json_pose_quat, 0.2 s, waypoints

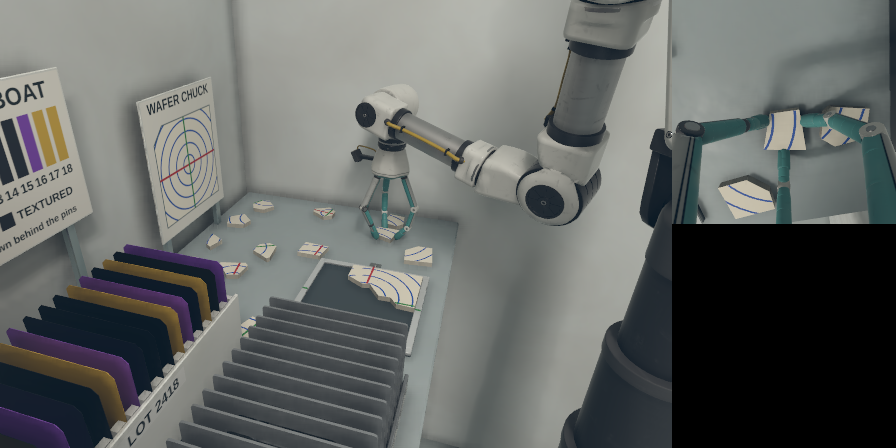R 121 -602 813, 0 0 -100, -95 -30 0, 40, tips 0 -25 199, 23 14 199, -23 13 199. Base. Camera 458 304 1337, -21 -86 -47, -97 23 1
{"arm": {"position": [0.121, -0.602, 0.813], "rotation": [0.001, -0.807, 0.591, -0.001], "gripper": 0.040, "thumb": [0.000, -0.025, 0.199], "index": [0.023, 0.014, 0.199], "middle": [-0.023, 0.013, 0.199]}, "base": [0.000, 0.000, 0.000]}

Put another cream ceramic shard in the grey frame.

{"arm": {"position": [0.122, -0.598, 0.833], "rotation": [0.001, -0.838, 0.546, 0.000], "gripper": 0.025, "thumb": [0.000, -0.011, 0.195], "index": [0.005, 0.002, 0.193], "middle": [-0.006, 0.004, 0.194]}}
